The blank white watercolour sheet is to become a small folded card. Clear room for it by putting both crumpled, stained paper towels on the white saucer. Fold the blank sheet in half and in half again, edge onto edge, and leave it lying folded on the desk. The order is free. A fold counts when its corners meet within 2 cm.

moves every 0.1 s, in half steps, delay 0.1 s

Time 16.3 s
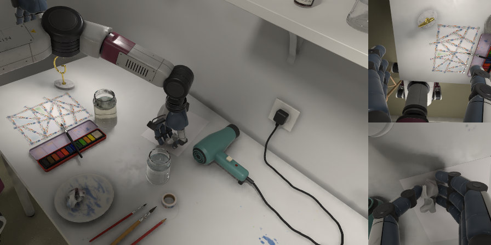C543 R511680417500600500427500568011t500485643i523515645m500514646r477513646e435602429 L403628468500600500571500430126t500576645i523426647m500426647r477426647e336568512

Ri500495499m500495499
Rt500505499r500497499
Rt500502500
Rt500499501i500500501r500499500
Rt500497502i500501501m500500501r500500501
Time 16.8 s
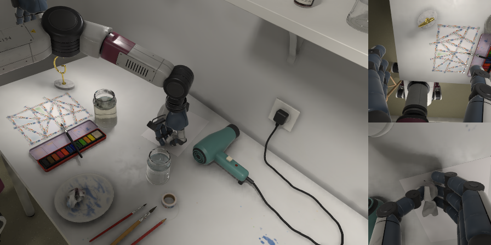C543 R511680417500600500427500568003t500490642i523512645m500510645r477510645e435602429 L403628468500600500571500430126t500576645i523426647m500426647r477426647e336568512

R500484500t500496502m500501501r500501501
R500458500r500501501
R495426497t500497502
R486404488m500501500
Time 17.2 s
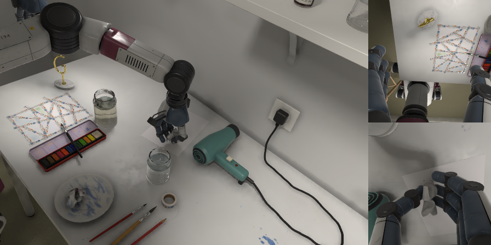C543 R511669416500600500427500568007t500486644i523512646m500511646r477511646e434597430 L403628468500600500571500430126t500576645i523426647m500426647r477426647e336568512

R467410467t500498501i500501501
R439436440
R417466420
R408486409
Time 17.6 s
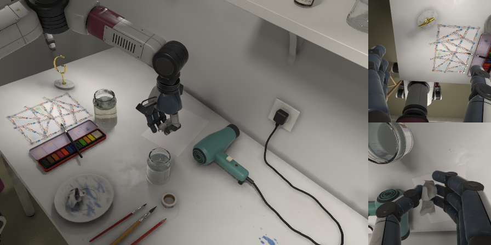C543 R497657403501600501427500568009t500485644i523513647m500512646r477511646e426585433 L402628468500600500571500430126t500576645i523426647m500426647r477426647e336568512

R406498405497500500500
R403502405
R403500405
R404500404r500501501
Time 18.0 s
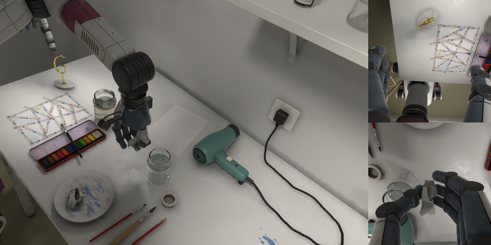C543 R480657386501600501427501568009t500485644i523513647m500512646r477511646e420578435 L402628468500600500571500430126t500576645i523426647m500426647r477426647e336568512

R408512409
R415530416
R437554436
R461578461
